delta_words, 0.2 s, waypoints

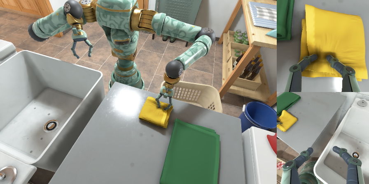R -214 375 490, 17 74 -65, -97 1 -25, 34, tips 0 -23 96, 0 22 97. L 112 535 350, -19 88 -43, -92 0 40, 16, tips 0 12 97, 0 -15 97. Camera 1405, 1 78 63, 100 -2 0

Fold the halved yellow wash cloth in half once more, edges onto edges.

R right 0 open 1i500500500 L left 2 down 1 away 1 tipaway 0 close 16t500493499i500506499
